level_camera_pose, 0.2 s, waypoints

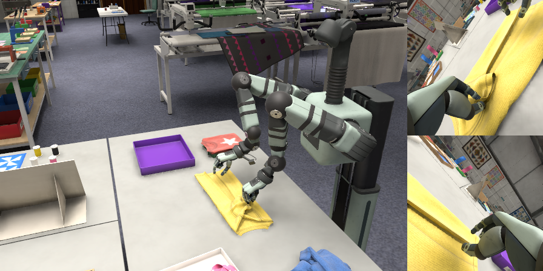R 47 839 1345, -37 93 -7, -91 -38 -15, 14, tips 12 21 105, 13 58 105, 6 36 63, -8 34 56. L 165 858 1149, 0 100 0, 98 0 19, 0, tips 13 -33 103, 14 -46 104, 6 -37 53, -9 -36 47. Base. Camera 893, -1 44 90, 100 3 0
R512710586463593493409462485014t500500500i500500500m500500500r500500500 L541715537500600500598500519000t500500500i500500500m500500500r500500500 B500500500

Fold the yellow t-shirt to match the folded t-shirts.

Rt500501500m500500499 L543716538500600500599500515000t500494498i500506498
